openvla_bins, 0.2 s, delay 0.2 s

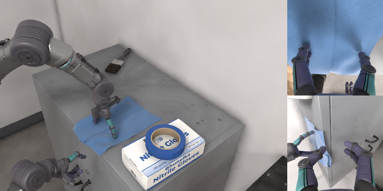R -183 198 801, 52 5 85, -37 91 17, 31, tips 0 -22 96, 8 21 97, -8 21 97. L -125 106 902, -1 78 62, 68 46 -57, 83, tips 0 48 96, 8 -47 97, -8 -47 97. Camera 662, 1 -78 -62

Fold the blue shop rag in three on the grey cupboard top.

128 128 128 128 128 128 95 128 128 128 128 128 128 128 128 128 127 129 129 128 128 128 255 128 128 128 128 128 128 128 128 128
